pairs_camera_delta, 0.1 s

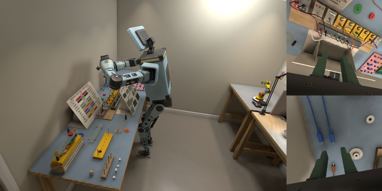R -472 -169 2097, -21 85 48, 98 19 8, 30. L -326 -165 1550, 6 76 65, -7 -64 76, 30. Base. Camera 995, 8 -87 -49

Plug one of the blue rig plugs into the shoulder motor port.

R: position x=-3 y=+9 z=+7 grip=-8 | L: position x=+0 y=+0 z=+0 grip=+1 | base forward=+0 left=+0 turn_left=+0.0
